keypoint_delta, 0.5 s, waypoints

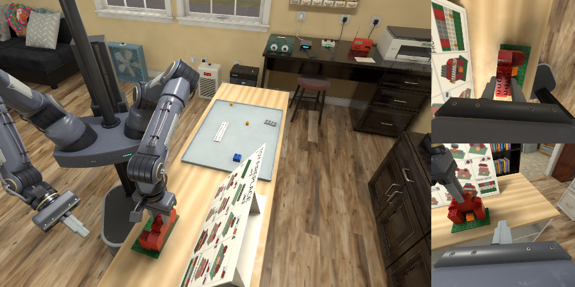R -371 637 340, 74 53 -41, -49 0 -87, 0. L -169 656 397, 0 100 0, -95 0 33, 31. Base. Camera 765, 0 66 75, 100 0 0

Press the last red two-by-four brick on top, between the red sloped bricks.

R500500500503500505498500497 L500502500529500490471500510 B500500500
